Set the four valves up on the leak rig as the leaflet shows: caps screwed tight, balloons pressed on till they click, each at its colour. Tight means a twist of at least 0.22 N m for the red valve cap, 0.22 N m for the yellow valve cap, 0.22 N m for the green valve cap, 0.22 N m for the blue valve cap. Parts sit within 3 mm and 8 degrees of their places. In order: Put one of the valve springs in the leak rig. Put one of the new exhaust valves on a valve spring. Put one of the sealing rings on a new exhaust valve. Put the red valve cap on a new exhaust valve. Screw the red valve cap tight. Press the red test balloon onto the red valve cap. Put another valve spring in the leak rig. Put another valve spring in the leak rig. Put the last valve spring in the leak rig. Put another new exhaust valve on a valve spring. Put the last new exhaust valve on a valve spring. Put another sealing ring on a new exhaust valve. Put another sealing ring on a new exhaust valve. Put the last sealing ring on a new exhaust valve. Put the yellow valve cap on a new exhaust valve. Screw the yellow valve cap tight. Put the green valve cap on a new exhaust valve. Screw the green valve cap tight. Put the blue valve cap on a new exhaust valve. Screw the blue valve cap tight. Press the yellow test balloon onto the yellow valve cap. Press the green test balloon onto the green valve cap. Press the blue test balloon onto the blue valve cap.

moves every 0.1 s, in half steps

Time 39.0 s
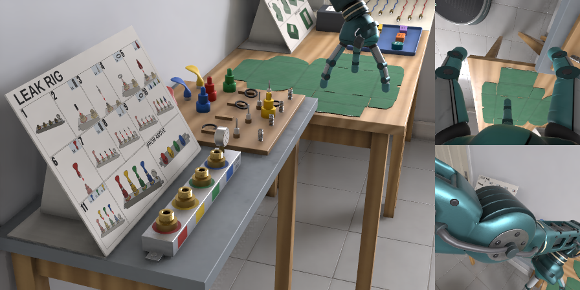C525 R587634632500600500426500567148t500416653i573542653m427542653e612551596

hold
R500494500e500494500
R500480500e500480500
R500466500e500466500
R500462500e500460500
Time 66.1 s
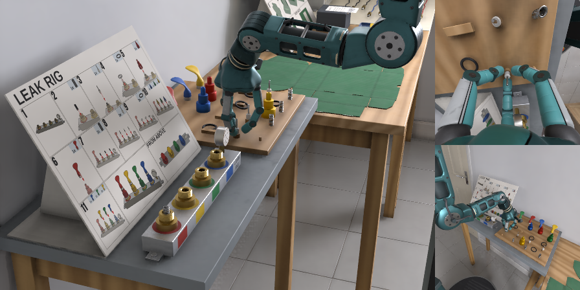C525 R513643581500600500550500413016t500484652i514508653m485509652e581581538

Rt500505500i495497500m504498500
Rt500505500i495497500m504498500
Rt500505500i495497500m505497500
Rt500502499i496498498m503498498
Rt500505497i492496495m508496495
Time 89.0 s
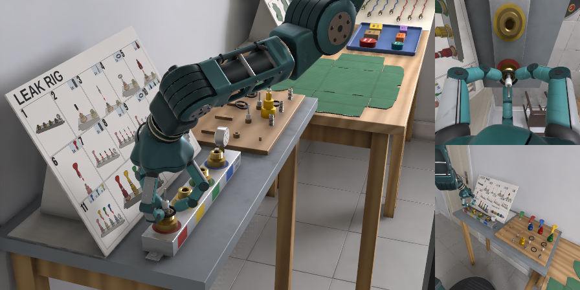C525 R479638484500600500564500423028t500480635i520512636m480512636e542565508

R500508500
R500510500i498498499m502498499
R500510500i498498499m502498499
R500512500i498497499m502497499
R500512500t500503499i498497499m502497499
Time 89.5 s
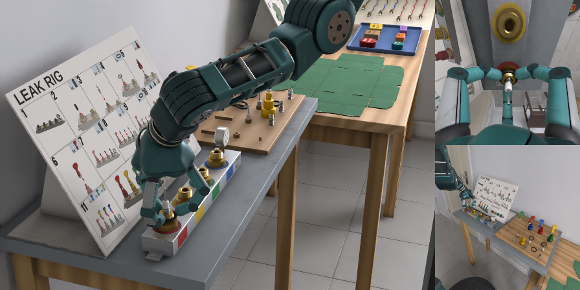C525 R479640484500600500564500423028t500480636i520512636m480512636e541565508

R498510499t500502499i498498499m502497499
R500508500i498498500m502497499
R500506500i498497500m502498499
Ri498497499m502497498
Ri498497499m502497499
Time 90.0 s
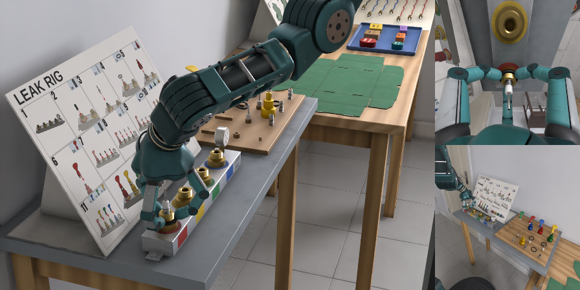C525 R479642484500600500564500423028t500480636i520512637m480512636e541564508

Rt500503498i498497498m502497499
Ri498497498m502497499
Rt500502499i498498499m501498500
Rt500501500i499499500m501499500
Rt500499500i501500500m499500500
Rt500498500i501501500m499501500
Rt500497500i502501500m498501500
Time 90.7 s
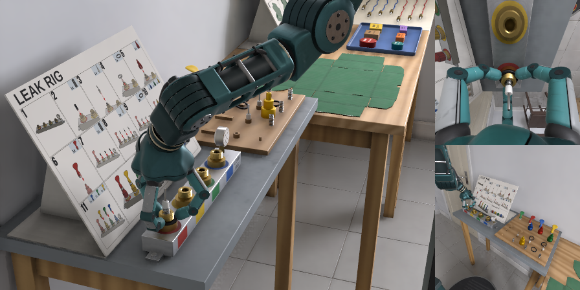C525 R479642484500600500564500423030t500479636i521512636m479512636e541564508

Rt500497500i503502500m497502500
R500500500t500493500i506503500m495503500
Rt500492500i508505500m495503500
Ri504503500
hold
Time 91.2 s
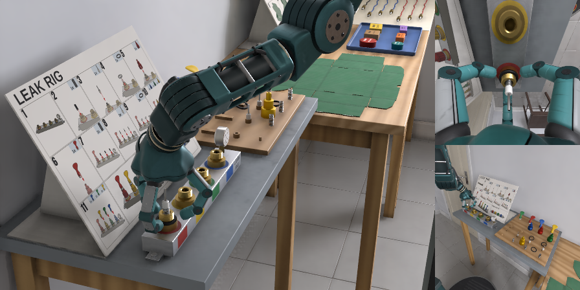C525 R479642484500600500564500423046t500470636i528516636m473515636e541564508

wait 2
R500498500i499500500
R500488500
R500478500
R500464500
R502454501
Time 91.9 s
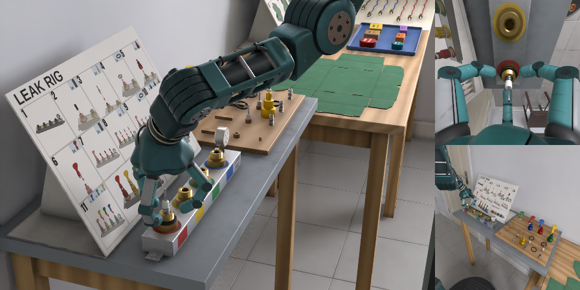C525 R479638484500600500564500423046t500469636i527516636m473516636e542565509

R500448500
R500448500
R500446500
R500450500
R500460500
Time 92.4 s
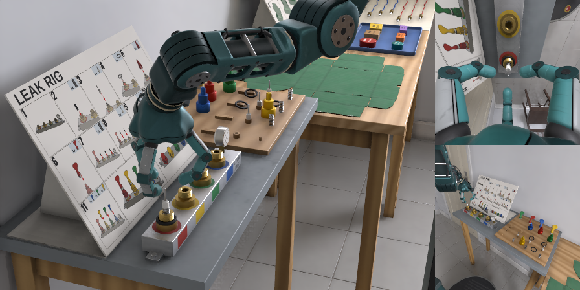C525 R479624484500600500564500423046t500469636i527516636m473516636e544567510

R500472500
R500484500
hold
hold
hold
Rt500498502i502501502m498501502
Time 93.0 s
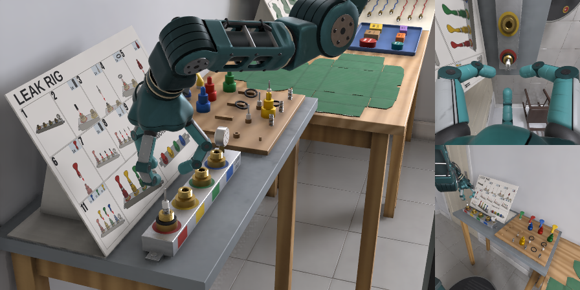C525 R479621484500600500564500423046t500469636i527516636m473516636e543566510

Rt500487511i511506511m489507511
Rt500469517i528516517m472516517
Rt500459514i537522514m463522514
Rt500463506i534519506m466519506
Rt500476500i521512500m479512500
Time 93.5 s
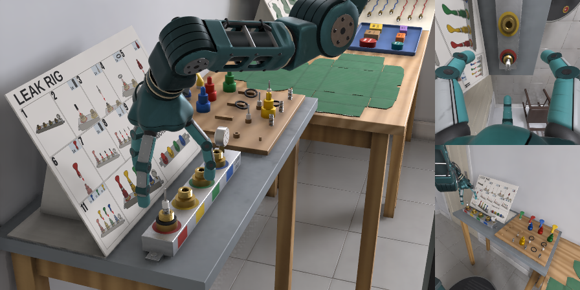C525 R479621484500600500564500423137t500424654i567539654m433539654e543566509

Rt500487498m490506498
Rt500495499i503502499
hold
R501496507t500510500i497498500m504498500
R506488522t500515500i492495500m509495500
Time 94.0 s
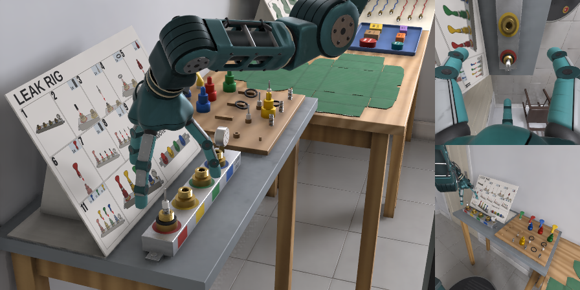C525 R479620484500600500564500423145t500421653i571541653m429541653e544567510

R512480544t500512500i490494500m510494500
R519472566t500507500i491495500m510494500
R519470581500502500500t500504500i491495500m510494500
R517480596500506500500t500504500i491495500m510494500
R514494603501510498500t500504500i491495500m510494500
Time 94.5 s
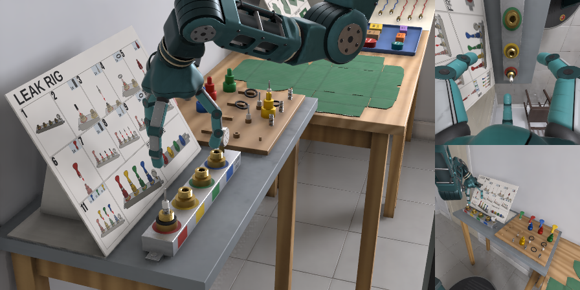C525 R483614504500600499562500422113t500434653i556532653m445532653e550573520

R513500607501512498500t500506500i491495500m510494500
R511500606501512498500t500507500i491495500m510494500
R513500607502510501500t500508500i491495500m510494500
R514502605502510501500t500508500i490494500m510494500
R514502605502512501500t500508500i490494500m510494500
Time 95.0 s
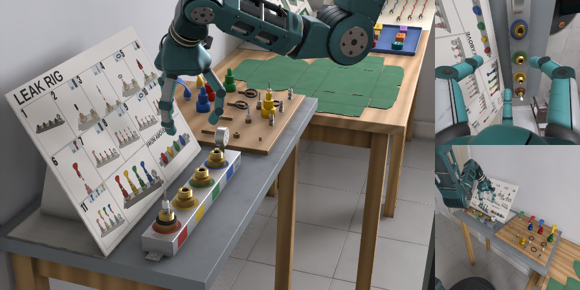C525 R486614528500600500555500416087t500443653i544526653m458524653e556577531

R514500605500512500500t500508500i490494500m511494500
R514500605500512500500t500508500i489494500m511494500
R512500604503510499500t500512500i489494500m505497500
R511498606503510499500t500512500i495497500m505497500
R511498606502512501500t500512500i496498500
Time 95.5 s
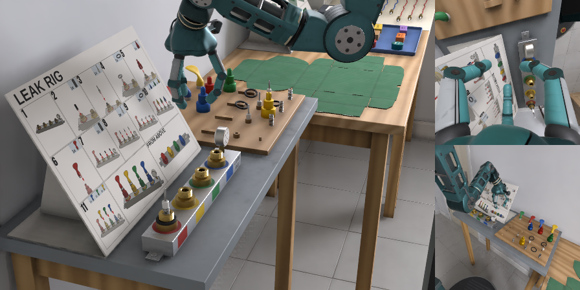C525 R489614558500600499545499411055t500460653i530517653m471517653e559578539

R513500607502512501500t500502499i496498499m504498499
R514500605502512501500t500504499i491495498m507496498
R513500607500510500500t500504500i499499500m500500499
R512498604500510500500t500504499i498499499m502499499
R511500601502510501500t500500501i504502500m497502501
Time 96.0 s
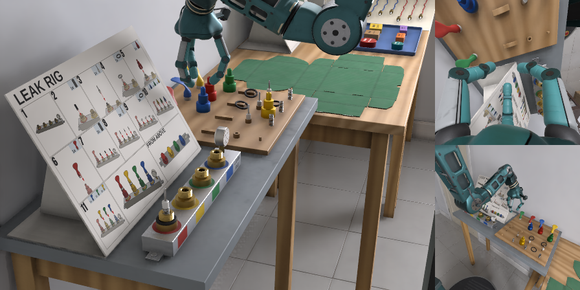C525 R492614585500600499537499407044t500467652i525514652m475515651e558577546

R511502600502510501500t500501500
R510504597503510499500
R509506594503508499500t500502500i501501501
R509508594502506501500
R509506594502506501500
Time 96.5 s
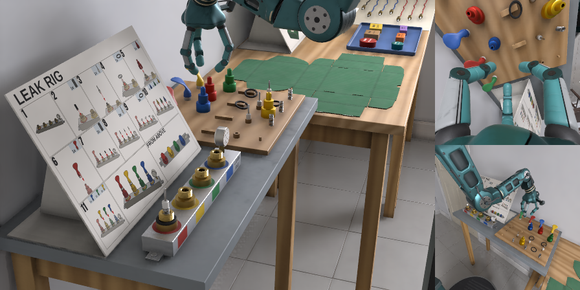C525 R495616610500600499530499405047t500468652i528516653m473516652e553574556

R509506594502508501500
R508508592502508501500
R508508592502506501500
R510510588502506501500
R510514577500506500500
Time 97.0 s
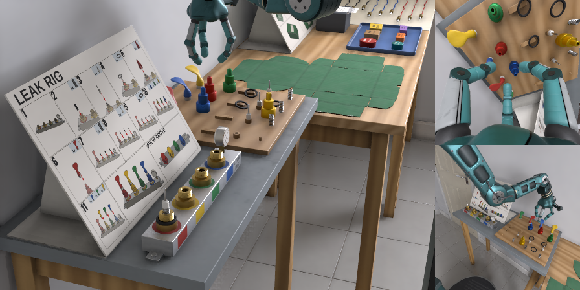C525 R497618633500600499524499403047t500468652i528516653m473516652e548568569

R507522557
R503532529502502501500
R501538507
R502532496
R500522496
